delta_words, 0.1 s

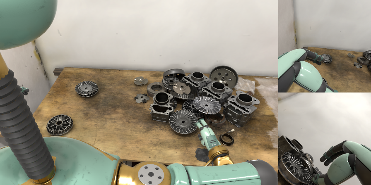R 212 634 548, -10 57 81, -19 -82 55, 31, tips 13 18 104, 18 61 105, 3 61 105. L -360 434 501, 75 63 20, 26 -1 -97, 81, tips 13 10 103, 18 -89 104, 3 -89 105. Camera 721, -1 63 78, 100 2 0

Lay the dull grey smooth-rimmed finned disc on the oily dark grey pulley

R left 11 down 4 near 8 ccw 3 close 1t500500500i500501500m500500500 L right 0
